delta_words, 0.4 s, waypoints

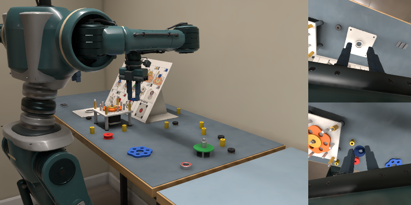R -84 309 1329, -1 100 0, 89 1 -45, 25. L -369 272 1560, 0 100 0, -62 0 78, 36. Base. Camera 455, 0 24 97, 100 0 0

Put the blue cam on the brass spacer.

R left 80 down 7 away 67 cw 27 close 6 L right 0 B500500500
